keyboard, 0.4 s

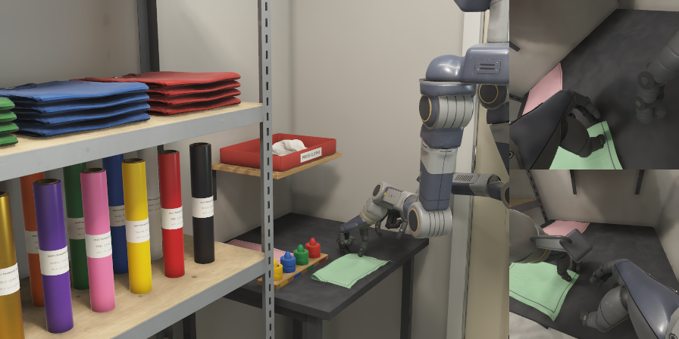R 422 663 1946, -37 79 -49, -80 0 60, 50, tips 15 14 124, 23 79 125, 6 79 125, -10 40 66, -21 39 60. L 306 714 1918, 0 100 0, 80 0 -60, 29, tips 14 -25 124, 24 -68 125, 6 -68 125, -10 -40 66, -22 -39 59. Base. Camera 1490, 0 22 97, 100 2 0

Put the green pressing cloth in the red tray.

R> x1 L> d1 f2 x7 thumb 0 -5 0 index 0 4 0 middle 0 5 0
